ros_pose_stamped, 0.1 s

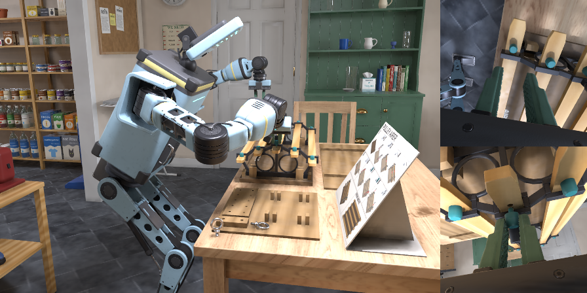R 487 -43 924, 0 71 -71, -100 0 0, 14. L 351 555 986, 0 0 -100, 100 -1 0, 26. Base. Camera 595 -1508 1250, -21 95 -23, 98 21 -2
right_pose: {position: {x: 0.4867, y: -0.0434, z: 0.9240}, orientation: {x: -0.654, y: 0.653, z: 0.269, w: 0.271}}
right_gripper: {position: 0.0144}
left_pose: {position: {x: 0.3511, y: 0.5554, z: 0.9856}, orientation: {x: 0.709, y: 0.705, z: 0.000, w: 0.002}}
left_gripper: {position: 0.0256}
base: {forward: 0.0000, left: 0.0000, turn_left: 0.000}

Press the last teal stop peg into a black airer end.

right_pose: {position: {x: 0.4863, y: -0.0413, z: 0.9192}, orientation: {x: -0.653, y: 0.654, z: 0.269, w: 0.271}}
right_gripper: {position: 0.0000}
base: {forward: 0.0000, left: -0.0002, turn_left: -0.001}
